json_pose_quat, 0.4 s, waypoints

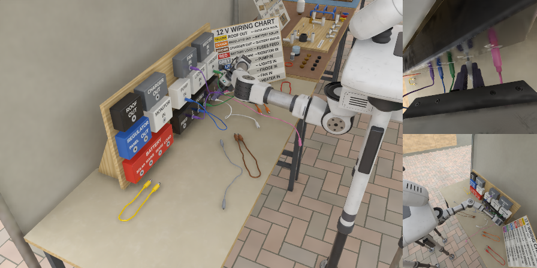R 855 -242 67, 49 43 -76, 0 -87 -49, 12. Base. Camera 145 1166 1051, 39 -69 -61, -88 -46 -4
{"arm": {"position": [0.855, -0.242, 0.067], "rotation": [0.247, -0.936, 0.063, -0.243], "gripper": 0.012}, "base": [0.000, 0.000, 0.000]}

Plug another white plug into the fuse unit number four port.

{"arm": {"position": [0.858, -0.241, 0.066], "rotation": [0.252, -0.935, 0.064, -0.243], "gripper": 0.000}}
